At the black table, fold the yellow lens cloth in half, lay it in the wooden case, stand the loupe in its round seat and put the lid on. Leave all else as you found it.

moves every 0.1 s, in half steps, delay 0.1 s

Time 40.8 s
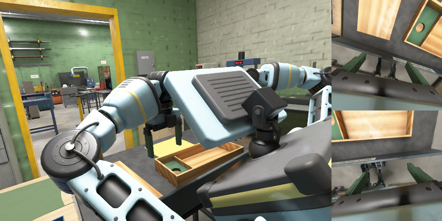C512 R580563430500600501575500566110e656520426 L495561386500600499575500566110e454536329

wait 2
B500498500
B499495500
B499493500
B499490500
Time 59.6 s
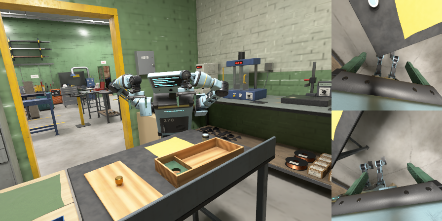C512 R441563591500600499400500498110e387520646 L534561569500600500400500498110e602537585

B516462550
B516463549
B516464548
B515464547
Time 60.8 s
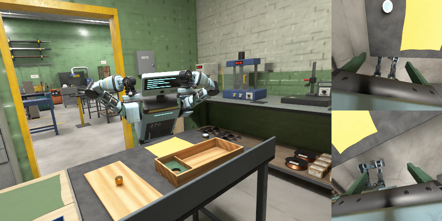C512 R440563544500600499409500458110e368520572 L533561561500600501409500458110e590537604

B511474534
B510475532
B509477530
B509478529
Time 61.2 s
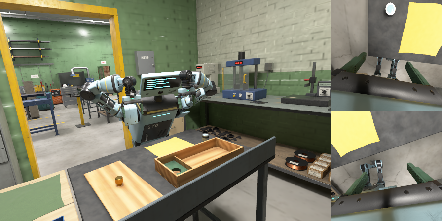C512 R443563532500600499414500449110e368520553 L534561559500600501414500449110e585537607

B509479527
B508481525
B507483522
B506485520
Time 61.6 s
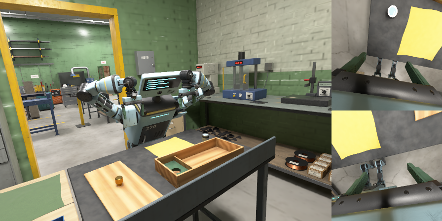C512 R445563523500600500418500442110e370520537 L534561557500600501418500442110e582537610

B505486518
B504488516
B504490514
B504491511
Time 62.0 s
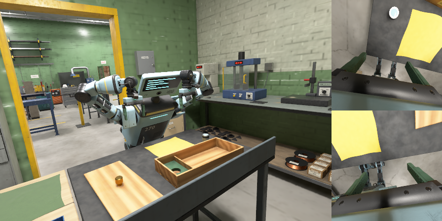C512 R448563518500600500421500438110e372520527 L535561556500600501422500438110e579536611

B503493509
B502495507
B501497504
hold
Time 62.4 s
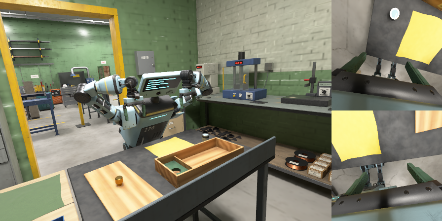C512 R449563515500600500423500436110e373520522 L535561556500600501423500436110e578536612

hold
R510520500500478500491 L487522494500524500491
R518540498500454500483 L473544489500548500483
R522552496500442500500 L467554486500560500500
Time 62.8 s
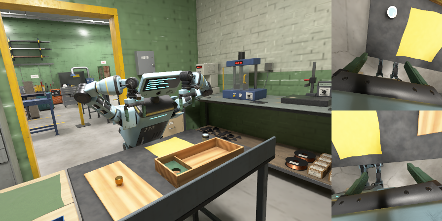C512 R451566516500600499431500428102e374520521 L533564555500600501416500446096e578538611

R522550498500440500489 L467552486500562500491e498530470
R520548500500440500500 L467552488500562500500e497512484
R520548498500440500492 L467552488500562500492e494512481
R522548498502442500500 L467552488500564500500e495526473
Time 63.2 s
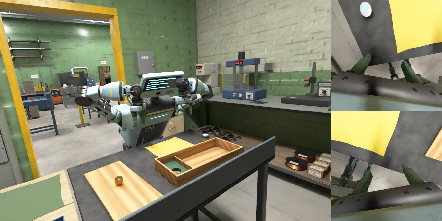C512 R455577515500600499469500405077e378524514 L526576553500600501401500489078e577543605

R522548498502440500491 L467552486500564500491e496536468
R522548498500440500500 L469552488498564500500e492530471
R522548498500440498491 L469552488498564500491e492514481
R520550498500440500500 L467554488500564500500e489516478
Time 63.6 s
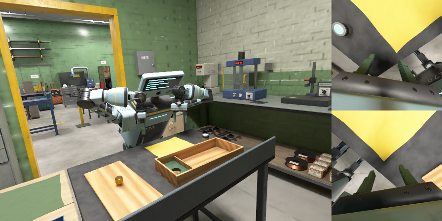C512 R460587514500600500514500401060e383527507 L519587550500600500407500537060e576549599

R520548498500440500492 L465552487500562500492e488526472
R522548498500444500500 L467552488500558500500
R520544498500452498500 L471546489500552500500
R512526500500472498500 L482528493500530500500
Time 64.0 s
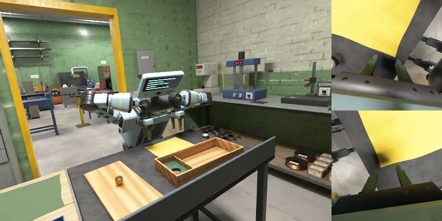C512 R465598514500600500554500416049e389530502 L512599547500600500433500574050e573554593

R504506501500490500500 L493508497500510500500
hold
R498500500
R498504498 L502504500
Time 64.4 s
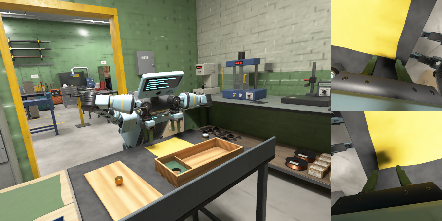C512 R466600514500600500561500421049e391531500 L510601547500600500440500580050e572557591

R500520498 L500520500
R502536500 L500538500
R502542500 L500546500
R500540498 L500542500
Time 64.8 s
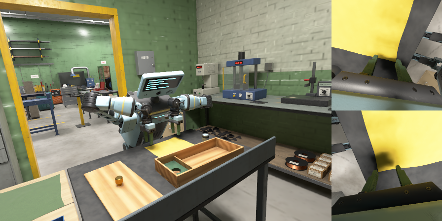C512 R466605513500600500561500421049e392532499 L510606547500600500440500580050e573560591

R500532500 L498532500
R500524500 L498526500
R500522500 L500522500
R500520500 L500520500e505504503
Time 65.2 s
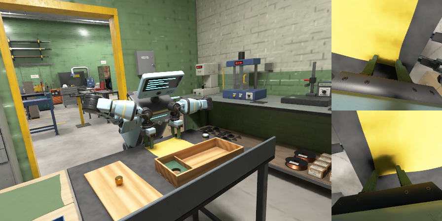C512 R466612513500600500561500421049e394534498 L510613547500600500440500580050e573564590

R500512500 L500512500
hold
L500510500500500500500
hold
R500508500502500500490 L500510500500500500490
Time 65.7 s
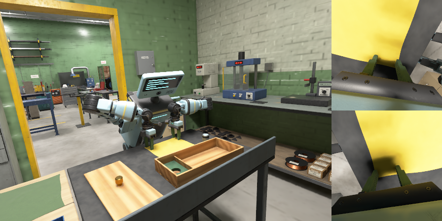C512 R466613513500600499561499421049e394535497 L510614547500600500440500580050e573564590

L502508500
R500506498500500502490 L504506497500500500490
R500506498500500502490 L503506495500500500490
R502506498500500500490 L504506497500500500490
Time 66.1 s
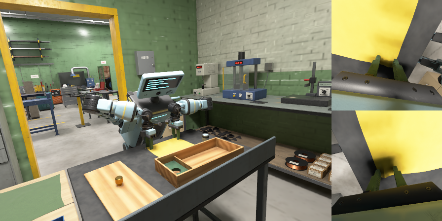C512 R466613513500600499561499421033e394535497 L510614547500600500440500580034e573564590

R502506498502500500490 L502506498500500500490
R502506498502500500490 L502506498500500500490
R501506496500500502490 L503506495500500500490
R500506498500500502492 L504506497500500500492
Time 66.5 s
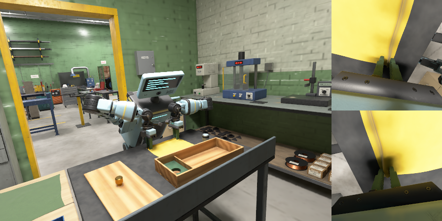C512 R466613513501600500561499421016e395535497 L510614546500600500440500580016e573564590

R500506498500500500493 L504506497500500500493
R502506498
L505506495
hold
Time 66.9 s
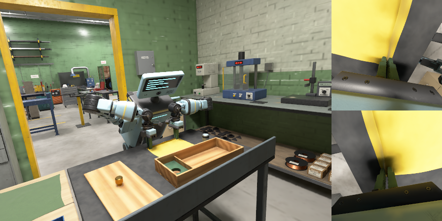C512 R467613512501600499561499421008e395535497 L510614546499600500440499580006e574564590

R500506498
hold
R501502496 L503502495
R504482491 L506480491
R511458484 L513456483500500498495
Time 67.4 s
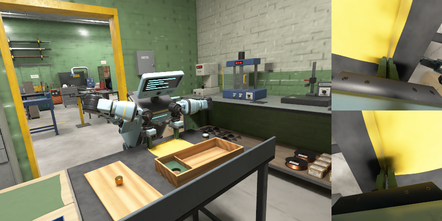C512 R467613512500600500561499421007e395535497 L511614546499600500440499580004e574564590

R521442473500502500495 L521440471
R531440461 L531440459
R542456445 L542456443500502500500
R552474433 L551472431e488488492
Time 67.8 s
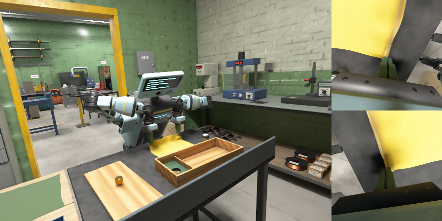C512 R471602507500600500560500420002e396531499 L515603540500600500440500580002e572559590

R551500431500502500500 L553498430e487500486
R548520435 L550518435e489510486
R540532447 L542532445498502500500
R532540457e536534477 L534542455
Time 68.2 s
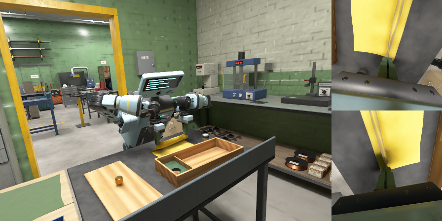C512 R482600492500600500560500420002e406532496 L526601525500600501440499580002e569559587

R528542464e527542474 L527544462
R521540471500502500500e523534481 L520540469
R511524484 L513524483
R505508495
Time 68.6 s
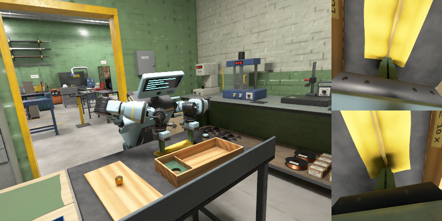C512 R488609484500600500559501419002e413539492 L532610517499600500441499581002e568564585

hold
hold
hold
R500500500500500500513 L500500500500500500513
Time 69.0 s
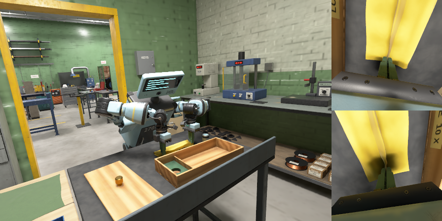C512 R488610484500600500559500419002e414539492 L533611516500600500441500581002e568565585

R498500500500500500528 L500500500500502500528
hold
R500500500 L500500498500498500500
hold
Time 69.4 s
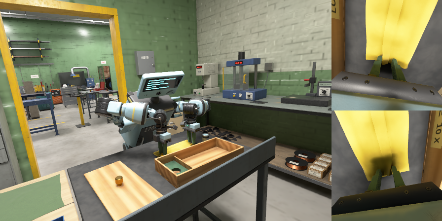C512 R488610484500600500559500419030e413539492 L533611516500600500442500581030e568565585

hold
hold
R500478502500500500507 L498478502500500500507
R495458507500500500510 L495458507500500500510
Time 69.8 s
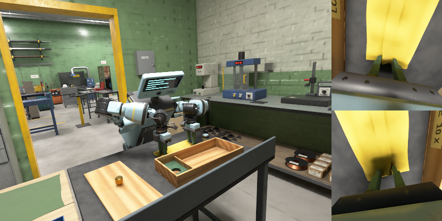C512 R488610484500600500559500419030e413539492 L533611516500600500441500581030e567565584

R481456526 L479458527
R469470547 L464470546
R467482549 L463482548e513484514
R473492540 L471492538e509488513
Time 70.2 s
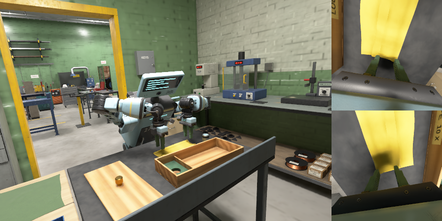C512 R485602489500600500559500419040e409535494 L529603521500600500441500581040e569561586

R484498522 L483498520
hold
R500500500 L500500500
hold
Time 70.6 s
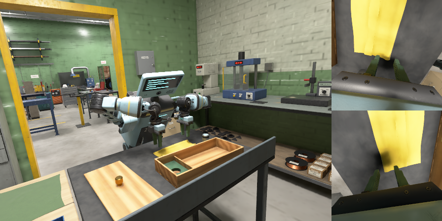C512 R481601494500600500559500419040e405534495 L525602526500600500441500581040e570560588

R498504502500500500497 L500504502500502500497
R490520502 L497522507
R484538503 L494540509
R486542503500502500500 L494544509500502500500
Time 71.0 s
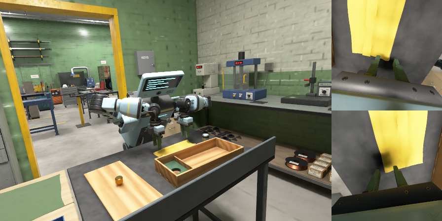C512 R480604495500600500559500419037e404535495 L524605527500600500442500581037e570561588

R490536502 L497538507
R494532501 L498532502
R498530498500500500490 L500528500500500500490
R503518495 L501518496
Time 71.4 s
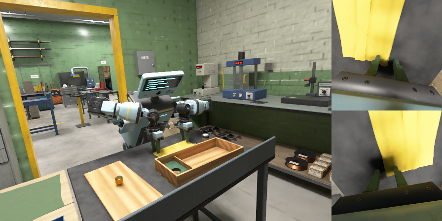C512 R478612495500600500558500419035e403538493 L524613528500600500442500582037e572566588

R505506495500500502490 L505506493500500500482
R507506493 L507504493
R505506493502500500491 L507504493502500500491
R506506491 L506504491
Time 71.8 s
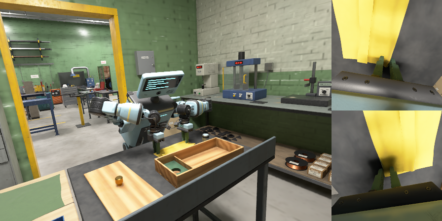C512 R479613494499600500558500419012e405538493 L524614527500600499442500582012e572567588

R508506488500500500494 L508504488500500500495
R509506486500500500495e507510495 L510504488500500500495
R507506486500500500500 L510504488
R504506491
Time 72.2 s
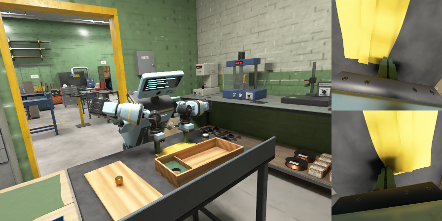C512 R480612492500600500558501419003e406539492 L526614525500600500442500582002e571567587

hold
hold
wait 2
R507482493 L505482493e498482502
R510460488 L506458489
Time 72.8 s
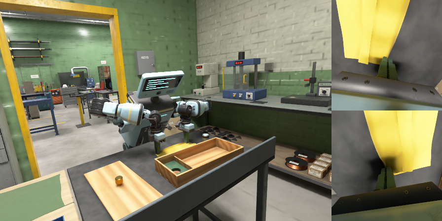C512 R480612492499600500558501419002e406539492 L526614525500600500442500582002e571567587

R510442488500500500495 L506438489
R510432490 L506432491
R512420487 L509420486
R513410483 L511412484
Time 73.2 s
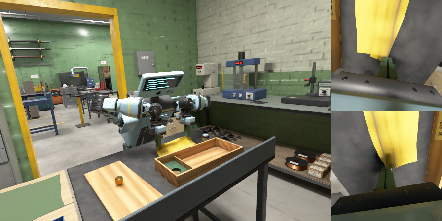C512 R482599489499600501558501419002e406535494 L528600522500600500442500582002e569560586

R515404481 L513404483e473444497
R515404481 L511404484e465428501
R515406481 L513406483e461434500
R513412483 L511410484e458450494
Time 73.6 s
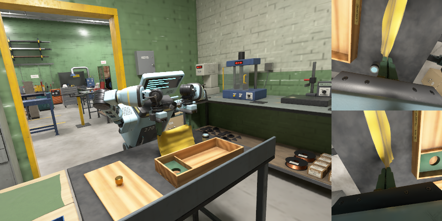C512 R485578485499600501558501419002e409529498 L530580518500600500442500582002e563548586

R511426486 L509426486e460462492
R508444488 L508444488e466470494
R505470495 L505470495
R502490498 L502490498
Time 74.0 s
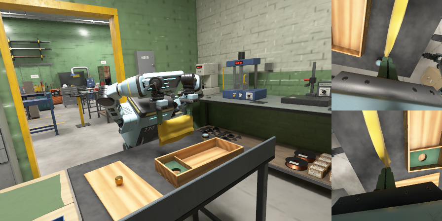C512 R487564483499600501558501419002e414524501 L532565516500600500442500581002e554539584

hold
hold
hold
hold
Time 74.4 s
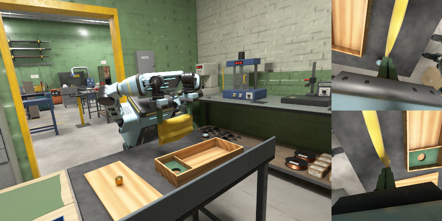C512 R487563482499600501558501419002e415524501 L532565515500600500442500581002e553538584

hold
L500500500
hold
hold
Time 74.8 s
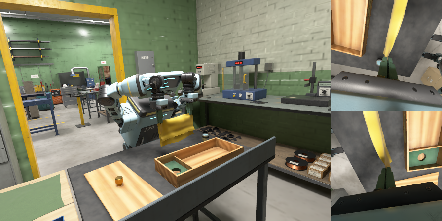C512 R487563482499600501558501419002e415524501 L532565515500600500442500581002e553538584

hold
hold
hold
hold
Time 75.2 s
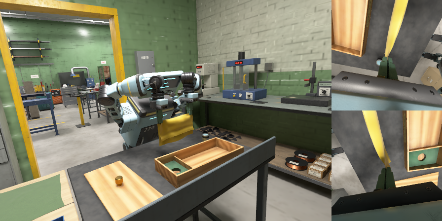C512 R487563482499600501558501419002e415524501 L532565515500600500442500581002e553538584

hold
hold
hold
hold
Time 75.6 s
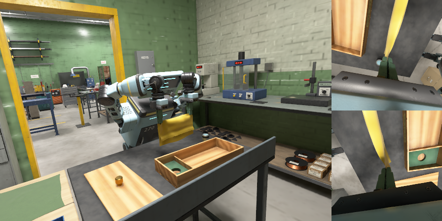C512 R487563482499600501558501419002e415524501 L532565515500600500442500581002e553538584

hold
hold
hold
hold
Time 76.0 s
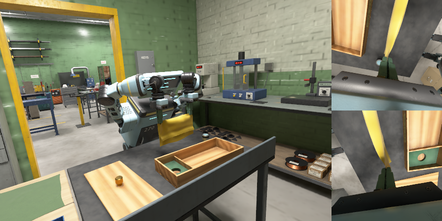C512 R487563482499600501558501419002e415524501 L532565515500600500442500581002e553538584

hold
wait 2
B501499501
B505495504
B512489509
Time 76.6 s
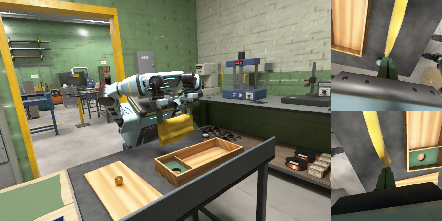C512 R488563482499600501558501419002e415524501 L533565515500600500442500581002e553538584

B519481516
R501504494500500500500 B526475521
B531471525
B533469526
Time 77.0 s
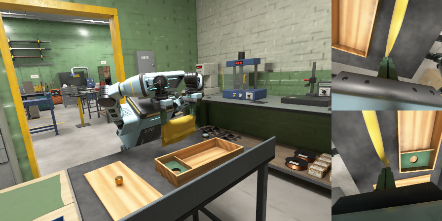C512 R494563472499600500562500422002e419524489 L537564507500600500438500578002e554538578

B533469526
B531471525
B527474522
B521479518
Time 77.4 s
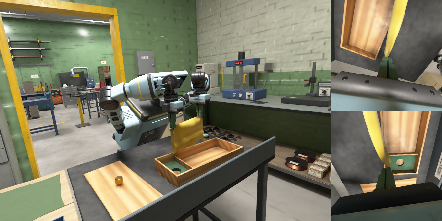C512 R505564456499600500568501427002e429524468 L545565495500600500432500573002e556538567

B514486512
B507494505
hold
hold
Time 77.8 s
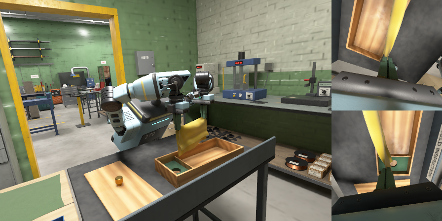C512 R509564450499600500570501429002e434524458 L548565490500600500430500571002e558538561

hold
hold
hold
hold
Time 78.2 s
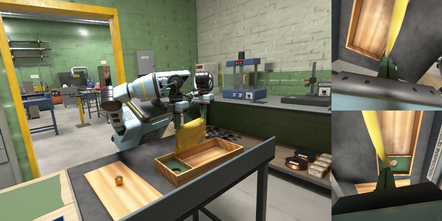C512 R509563451499600500570501429002e434524458 L548565491500600500430500571002e558538562

hold
hold
hold
hold
